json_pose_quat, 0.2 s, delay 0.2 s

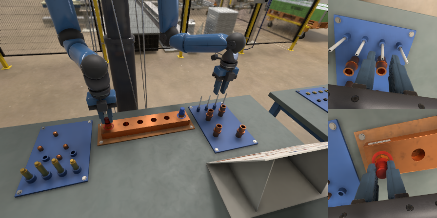R 413 -93 76, 0 -1 -100, -1 100 -1, 19. L 360 426 112, 0 0 -100, -1 100 0, 26. Base. Camera 912 -15 539, -72 22 -65, 25 97 5
{"right": {"position": [0.413, -0.093, 0.076], "rotation": [0.000, 0.006, -1.000, 0.003], "gripper": 0.019}, "left": {"position": [0.360, 0.426, 0.112], "rotation": [0.001, -0.006, 1.000, 0.001], "gripper": 0.026}, "base": [0.000, 0.000, 0.000]}

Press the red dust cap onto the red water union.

{"right": {"position": [0.413, -0.093, 0.060], "rotation": [0.000, 0.006, -1.000, 0.001], "gripper": 0.009}, "left": {"position": [0.361, 0.426, 0.112], "rotation": [0.000, -0.006, 1.000, 0.001]}}
